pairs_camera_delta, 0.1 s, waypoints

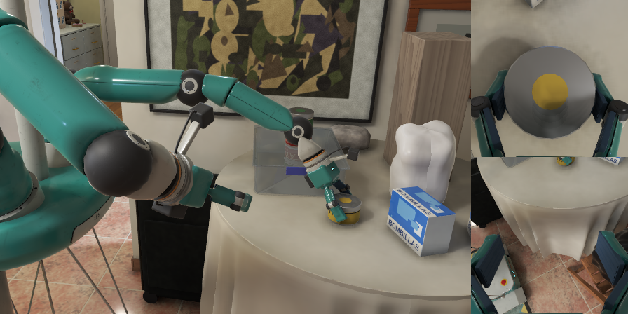R -28 53 697, 42 20 88, 84 28 -47, 96. L 278 133 1135, 52 85 3, -49 32 -81, 77. Camera 573, 2 -93 -38

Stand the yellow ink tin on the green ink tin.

R: position x=+0 y=+0 z=+0 | L: position x=-2 y=-74 z=-18 rotation rx=-0.1 ry=-0.3 rz=+0.0 grip=-9
